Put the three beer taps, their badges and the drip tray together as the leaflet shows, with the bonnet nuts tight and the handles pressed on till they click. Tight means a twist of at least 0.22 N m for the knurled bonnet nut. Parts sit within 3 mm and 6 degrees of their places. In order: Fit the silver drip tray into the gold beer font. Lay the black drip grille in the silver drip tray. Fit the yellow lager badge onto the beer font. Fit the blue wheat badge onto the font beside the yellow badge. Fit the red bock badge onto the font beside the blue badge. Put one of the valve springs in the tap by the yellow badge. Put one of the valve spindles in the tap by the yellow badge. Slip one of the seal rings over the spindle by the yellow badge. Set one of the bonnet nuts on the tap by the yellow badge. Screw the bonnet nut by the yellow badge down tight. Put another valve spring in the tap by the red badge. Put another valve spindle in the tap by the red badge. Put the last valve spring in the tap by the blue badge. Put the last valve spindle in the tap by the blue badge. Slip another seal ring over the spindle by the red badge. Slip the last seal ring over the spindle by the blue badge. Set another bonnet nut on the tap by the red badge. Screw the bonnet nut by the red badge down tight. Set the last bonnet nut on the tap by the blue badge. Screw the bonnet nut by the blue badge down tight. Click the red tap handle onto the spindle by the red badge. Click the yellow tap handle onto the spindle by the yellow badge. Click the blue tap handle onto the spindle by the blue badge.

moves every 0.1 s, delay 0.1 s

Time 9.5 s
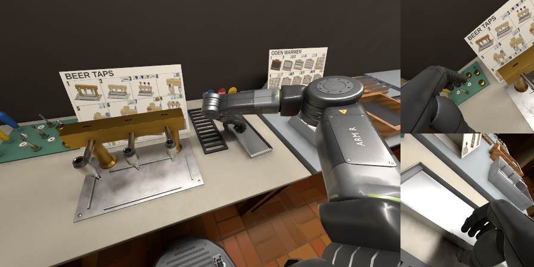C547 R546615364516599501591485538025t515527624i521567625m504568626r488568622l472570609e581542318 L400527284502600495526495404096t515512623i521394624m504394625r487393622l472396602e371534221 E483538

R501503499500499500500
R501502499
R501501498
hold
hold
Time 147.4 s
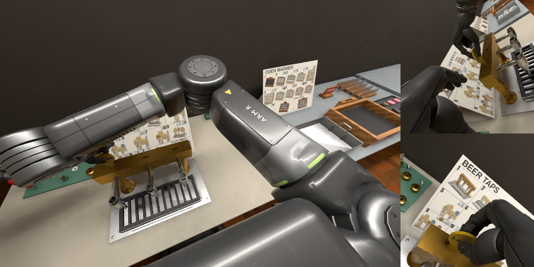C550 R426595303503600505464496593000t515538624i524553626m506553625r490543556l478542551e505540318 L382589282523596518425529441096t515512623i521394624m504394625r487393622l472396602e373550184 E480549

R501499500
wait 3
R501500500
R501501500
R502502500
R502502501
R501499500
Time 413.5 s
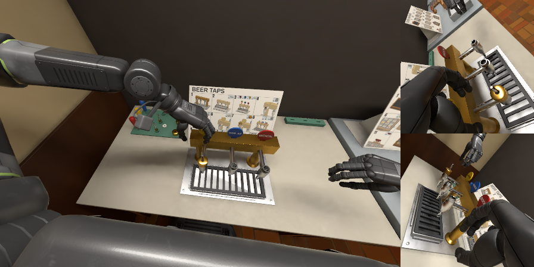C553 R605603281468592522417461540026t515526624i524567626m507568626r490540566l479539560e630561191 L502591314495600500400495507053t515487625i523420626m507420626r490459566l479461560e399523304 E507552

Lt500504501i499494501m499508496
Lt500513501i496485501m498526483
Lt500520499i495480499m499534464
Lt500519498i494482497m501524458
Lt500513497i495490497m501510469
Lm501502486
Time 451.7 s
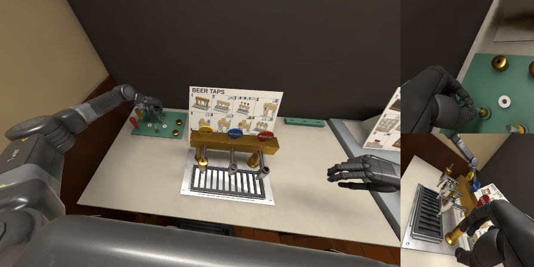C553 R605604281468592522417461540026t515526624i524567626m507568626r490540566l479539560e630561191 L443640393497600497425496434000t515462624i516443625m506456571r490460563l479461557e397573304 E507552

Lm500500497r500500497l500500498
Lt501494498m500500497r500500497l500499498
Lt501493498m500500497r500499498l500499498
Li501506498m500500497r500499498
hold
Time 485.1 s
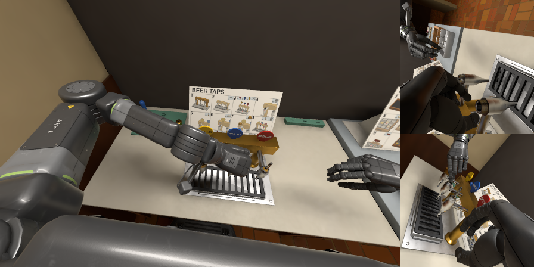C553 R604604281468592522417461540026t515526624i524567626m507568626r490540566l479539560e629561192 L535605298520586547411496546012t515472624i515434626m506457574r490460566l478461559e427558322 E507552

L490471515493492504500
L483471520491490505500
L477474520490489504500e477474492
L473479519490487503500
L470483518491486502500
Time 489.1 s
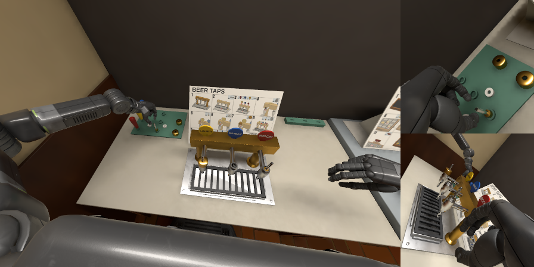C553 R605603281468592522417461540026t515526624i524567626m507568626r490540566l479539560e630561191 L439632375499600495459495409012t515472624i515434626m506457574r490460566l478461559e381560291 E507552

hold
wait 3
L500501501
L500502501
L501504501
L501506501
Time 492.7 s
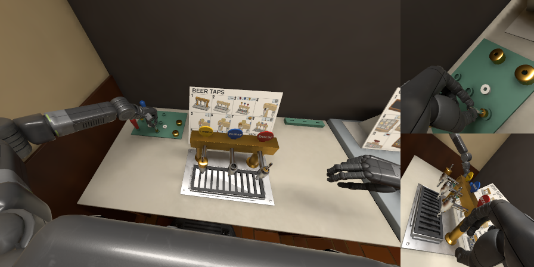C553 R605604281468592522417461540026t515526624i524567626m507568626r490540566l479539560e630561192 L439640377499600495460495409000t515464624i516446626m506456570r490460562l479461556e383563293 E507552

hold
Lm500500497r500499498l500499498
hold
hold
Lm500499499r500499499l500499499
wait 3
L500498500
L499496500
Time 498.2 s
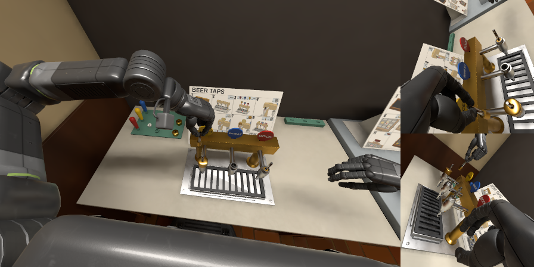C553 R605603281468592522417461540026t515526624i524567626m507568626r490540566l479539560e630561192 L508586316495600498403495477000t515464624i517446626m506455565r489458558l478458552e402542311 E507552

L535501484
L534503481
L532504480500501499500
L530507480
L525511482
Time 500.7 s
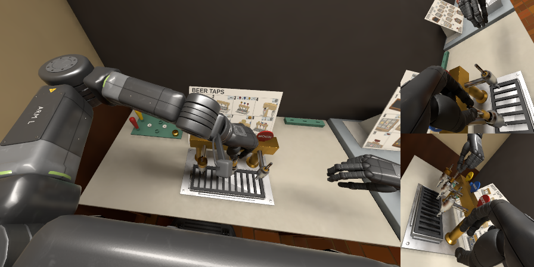C553 R604604281468592522417461540026t515526624i524567626m507568626r490540566l479539560e629561192 L535594301503600501402504481000t516464624i516446626m506455565r489458558l478458552e430545323 E507552

L497502500
L497502500
L498502500
L499502500
L500502500
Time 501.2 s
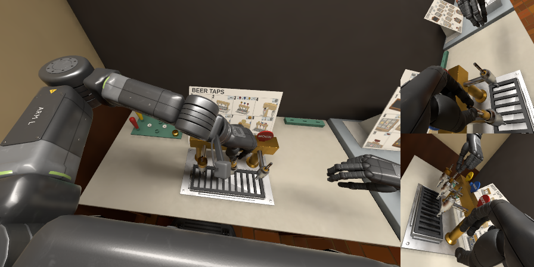C553 R604604281468592522417461540026t515526624i524567626m507568626r490540566l479539560e629561192 L534595301503600501402504481000t516464624i516446626m506455565r489458558l478458552e429545323 E507552

L500502500
L499502501
L498502501
L498502501
L498503501
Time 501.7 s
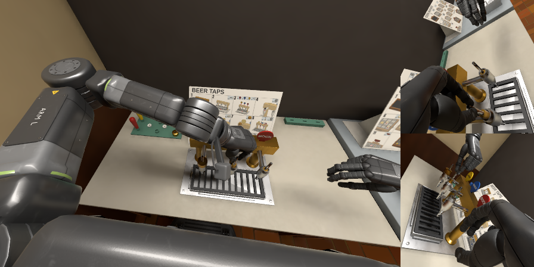C553 R604604281468592522417461540026t515526624i524567626m507568626r490540566l479539560e629561192 L534597301503600501402503481000t516464624i516446626m506455565r489458558l478458552e429546323 E507552

L499503501
L499503501
L499502500
L499503500
L499503501
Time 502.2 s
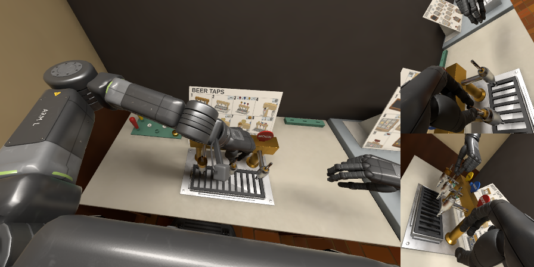C553 R604604281468592522417461540026t515526624i524567626m507568626r490540566l479539560e629561192 L534598301503600501402504481000t516464624i516446626m506455565r489458558l478458552e429548323 E507552

L499503501
L499502501
L499502500
L499502500
L499503500
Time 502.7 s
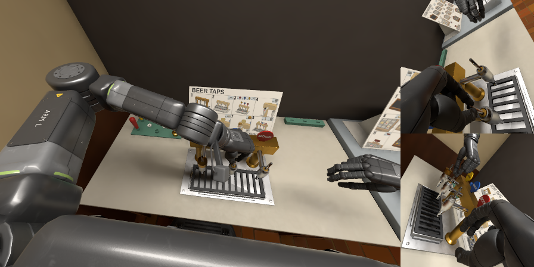C553 R604604281468592522417461540026t515526624i524567626m507568626r490540566l479539560e629561192 L534600301503600501402504481000t516464624i516446626m506455565r489458558l478458552e429549323 E507552

L499503500
L499503500
hold
L499499501
hold
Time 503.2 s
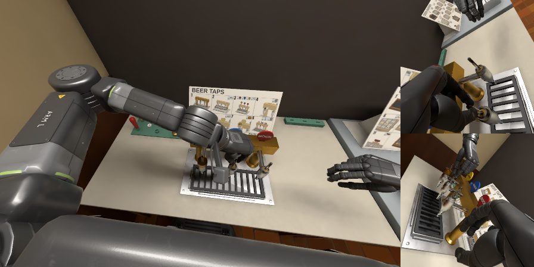C553 R604604281468592522417461540026t515526624i524567626m507568626r490540566l479539560e629561192 L534601301504600501402504481000t516463624i516446626m506455565r489458558l478458552e430550323 E507552

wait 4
Lt500495499i501506498
Lt500498499i500502499
Lt500501500i500499500
Lt500501500i500499500
Lt500502500i500498500
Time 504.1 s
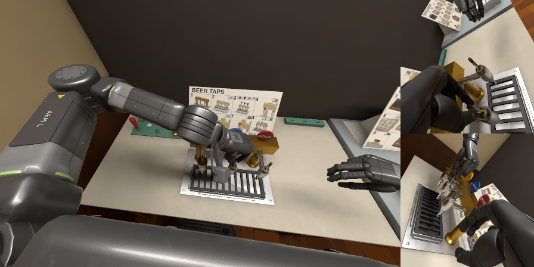C553 R604604281468592522417461540026t515526624i524567626m507568626r490540566l479539560e629561192 L534601301503600501402504481000t516465624i516444626m506455565r489458558l478458552e430550323 E507552

Lt500502500i499498500
Lt500506500i499493500m500500501r500500501l500501501
Lt500508500i499490499m500500502r500500503l500502504
Lt500506500m500503505r500500504l500500503
Lt500502500m500502505r500500504l500500503
Lm500500503r500500502l500500503
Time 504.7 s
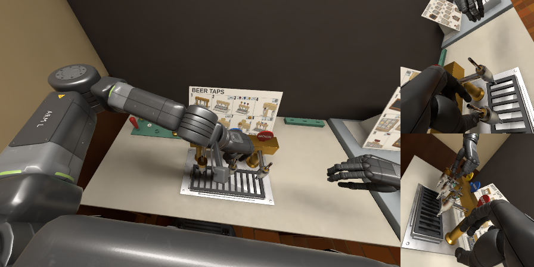C553 R604604281468592522417461540026t515526624i524567626m507568626r490540566l479539560e629561192 L534601301503600501402504481012t515473624i515435625m507456567r490458560l478460555e430550323 E507552

Lm500500502r500500502l500500502
Lm500500502r500500502l501500502
hold
Lm500500502r500501501
Lr500501501l500501501
L498495500m500499502
L499487501r500501501
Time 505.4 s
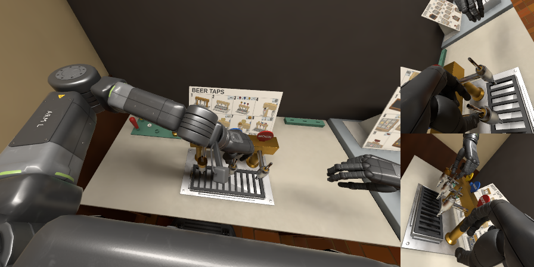C553 R604604281468592522417461540026t515526624i524567626m507568626r490540566l479539560e629561192 L534601301503600501402504481013t515473624i515433625m507458573r490459565l478460559e430550323 E507552

L497480503500499501500
L493478505500498503500
L483480509499498505500
L472483516498497506500
L463486520498496505500
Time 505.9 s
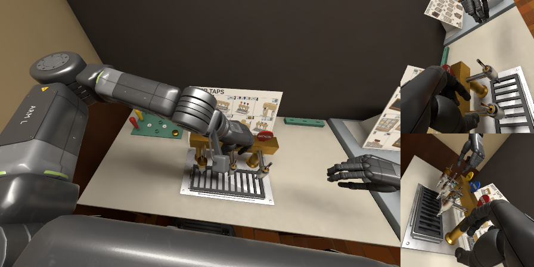C553 R604604281468592522417461540026t515526624i524567626m507568626r490540566l479539560e629561192 L530592303499600500402499479013t515473624i515433625m507457574r490460566l478461559e427543322 E507552

L460489520498495503500
L461492518499496501500
L462494519500496500500e460498480
L462496520500495500500
L463497521500494500500
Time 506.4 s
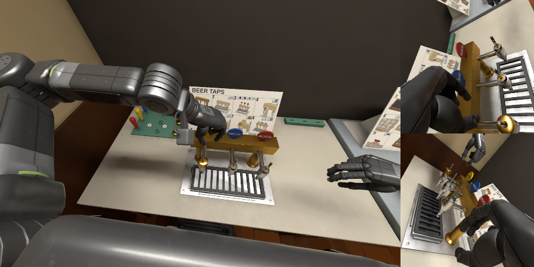C553 R604604281468592522417461540026t515526624i524567626m507568626r490540566l479539560e630561192 L511588313496600499404496471013t515473624i515433625m507457574r490460566l478461559e408541315 E507552

L464499522500493501500
L464500524500492501500
L464503525500491500500
L465505527500491500500
L466506528500490500500
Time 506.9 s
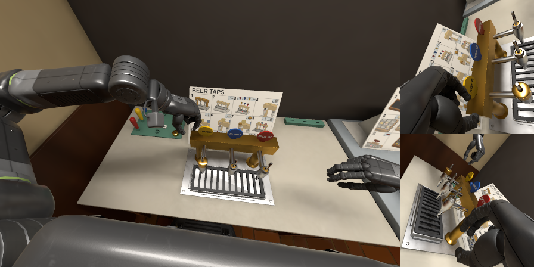C553 R605604281468592522417461540026t515526624i524567626m507568626r490540566l479539560e630561192 L493589325496600498409495459013t515473624i515433625m507457574r490460566l478461559e392543303 E507552

L469507529500490500500
L471509529500490500500
L473511530500489501500
L474514530500489501500
L475518530500488500500e494503492
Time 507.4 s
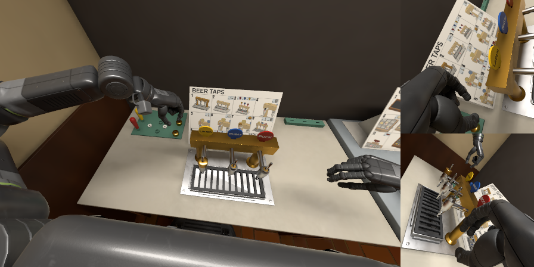C553 R605604281468592522417461540026t515526624i524567626m507568626r490540566l479539560e630561192 L479593339496600497418495443013t515473624i515433625m507457574r490460566l478461559e384547295 E507552

L476520531500488500500
L477521531500488500500
L478523530500489500500
L480523530501489500500
L482523529501489500500
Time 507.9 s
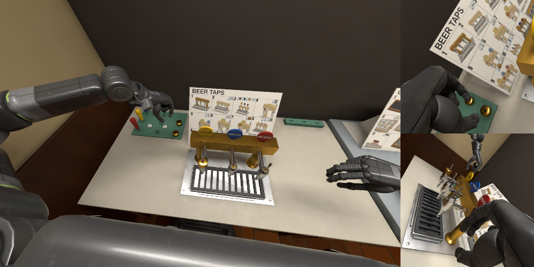C553 R605605281468592522417461540026t515526624i524567626m507568626r490540566l479539560e630561192 L467604354497600496430495428013t515473624i515433625m507457574r490460566l478461559e382551293 E507552

L484524528500490500500
L484525529500491500500
L483527530500491500500
L484528530501491500500
L485530527501491500500
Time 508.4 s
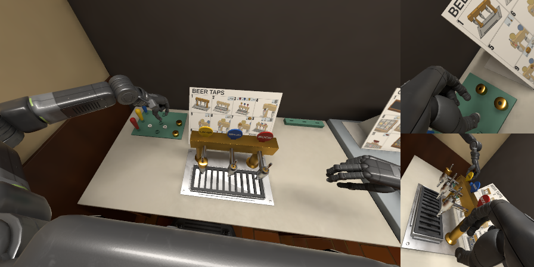C553 R605605281468592522417461540026t515526624i524567626m507568626r490540566l479539560e630561192 L458617369497600495443495418013t515473624i515433625m507457574r490460566l478461559e384555295 E507552

L485532524501491500500
L486534522500491500500e509511509
L487535521500492500500
L489535519501494500500
L491534515501496500500
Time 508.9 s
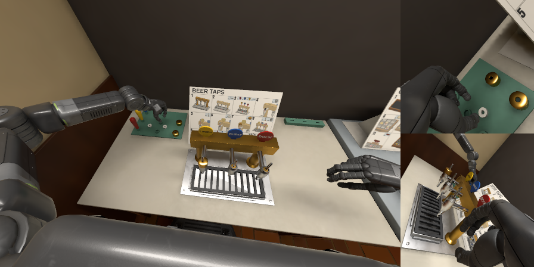C553 R605604281468592522417461540026t515526624i524567626m507568626r490540566l479539560e630561192 L452631379498600495455495411013t515473624i515433625m507457574r490460566l478461559e388561299 E507552

L492534511501497500500
L494528508500497500500
L496522505
L498512503
L499506501
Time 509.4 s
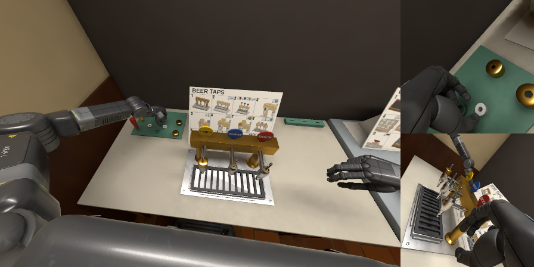C553 R605604281468592522417461540026t515526624i524567626m507568626r490540566l479539560e630561192 L448647385499600495460495409013t515473624i515433625m507457574r490460566l478461559e392568302 E507552

hold
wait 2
Lt500501501i500499501
Lt499509502i499489502
Lt499523502i499476502
Lt500533499i500468498
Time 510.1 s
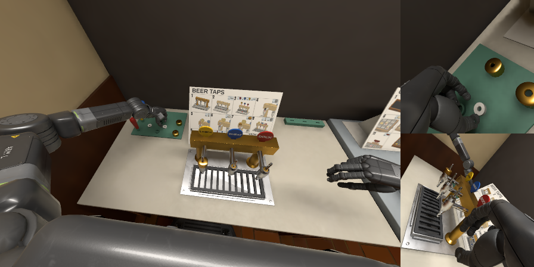C553 R605604281468592522417461540026t515526624i524567626m507568626r490540566l479539560e630561192 L448648385498600495460495409017t515475625i515430626m507457574r490460566l478461559e393568302 E507552

Lt501530497i501474496
hold
hold
hold
hold
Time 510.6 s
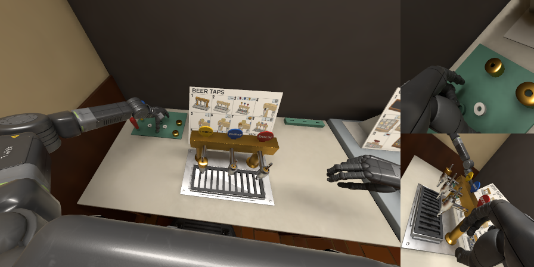C553 R605604281468592522417461540026t515526624i524567626m507568626r490540566l479539560e630561192 L448648385498600495460495409071t515512623i515395624m507457574r490460566l478461559e393568302 E507552

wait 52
Lt500490502i500511502
L500501500t500484501i500517499
L500502500t500485499i500516496
L500503500t499490494i500512488
L500503501t500491488i501511485
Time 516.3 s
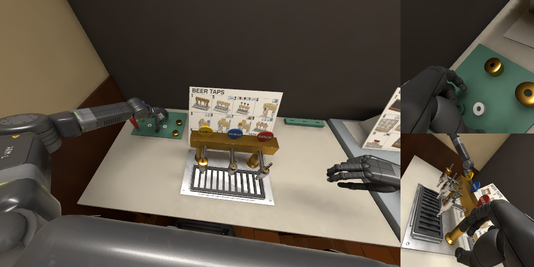C553 R605604281468592522417461540026t515526624i524567626m507568626r490540566l479539560e630561192 L448648385498600495460495409046t516496624i515414621m507457574r490460566l478461559e393569302 E507552

L500504501t500490484i501510488
L500505500t501490488i501505494e502499503
L500505500t500494494i500502499
L500505500t500496498i500503500
L500504501i500501500l501500500
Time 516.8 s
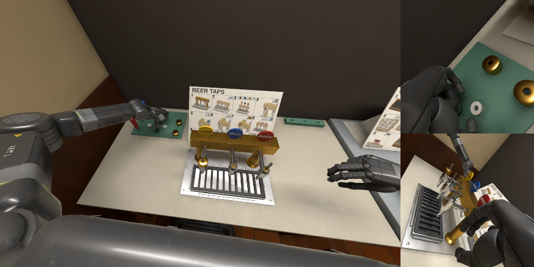C553 R605604281468592522417461540026t515526624i524567626m507568626r490540566l479539560e630561192 L449650385498600495460495409027t516482607i516425608m507457574r490460566l478461559e394568303 E507552

L500505500t500497499i500503499m500500499r500500499l501500499
L500505500t500499500i500501500m499500500r501500500l501500500
L499505500i500502500
L499505500t501497499i501504499m500500498r500500498l500500499
L499505500t500501500i500501500m500500501r500500501l500500501
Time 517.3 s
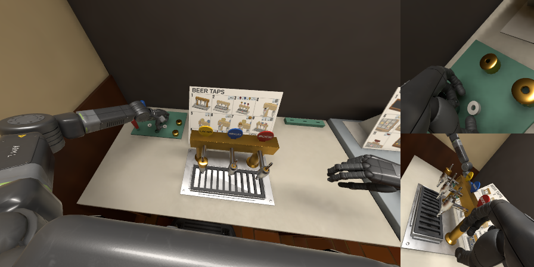C553 R605604281468592522417461540026t515526624i524567626m507568626r490540566l479539560e630561192 L449653385498600495460495409023t516480606i517428607m506457574r490460566l479461559e394570303 E507552

L499505500t501499500i500498500m500500501
L499503501
L499502501t500499500
L499501500
hold
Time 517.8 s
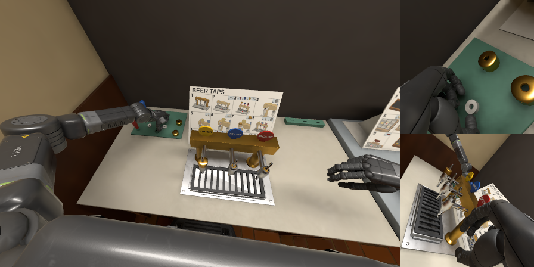C553 R605604281468592522417461540026t515526624i524567626m507568626r490540566l479539560e630561192 L449655385498600495460495409022t517478606i517427607m506457574r490460566l479461560e395571303 E507552

hold
hold
L500501500500497500500
L500502500500494500500
L500502500500492500500
L500502499500491500500
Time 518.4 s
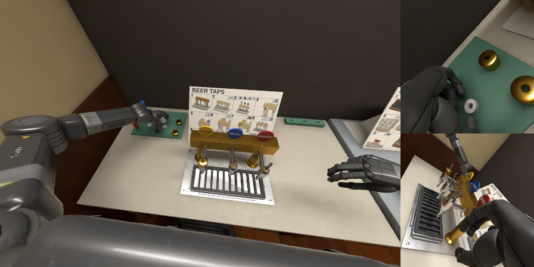C553 R605604281468592522417461540026t515526624i524567626m507568626r490540566l479539560e630561192 L448655385499600495462495408022t517478606i517427607m506457574r490460566l479461560e395571303 E507552

L500502499500490500500
L500502500500490500500
L499502500500492500500
L499502500500495500500
L499502501
